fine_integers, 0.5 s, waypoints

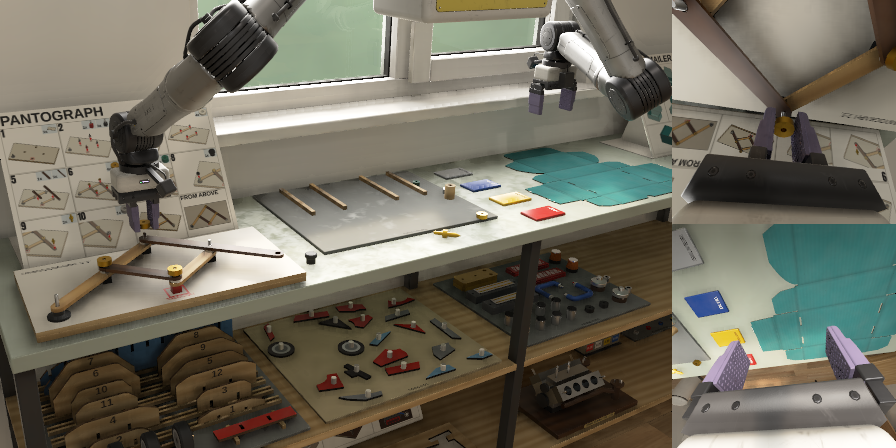R 165 -447 189, 0 0 -100, 0 -100 0, 94. L 129 604 84, 0 0 -100, 0 100 0, 23. Base. Camera -1130 929 600, 80 -47 -38, -50 -87 2
16463,-44674,18898,-31404,-30,46,9400,12891,60427,8380,-35,-31396,-50,2290,0,0,0

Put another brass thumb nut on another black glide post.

16477,-44676,18932,-31410,-3,-9,9400,13092,60305,7394,-79,-31380,-35,0,22,20,3
